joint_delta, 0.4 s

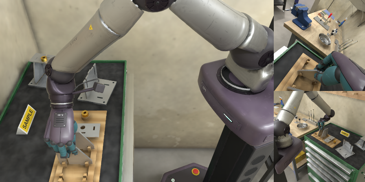R joints 1 55 -24 87 -110 -63 48, 569 -40 95, 0 0 -100, 35 94 0, 0, tips 15 38 124, 24 51 126, 5 52 124, -10 40 62, -21 39 57. Torso joints 902. Base. Camera 540 406 720, -26 -68 -69, -94 35 0

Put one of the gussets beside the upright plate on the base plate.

R499490496503494494505500t506540478i493479490m501485491r500500496l500501497 B500500500
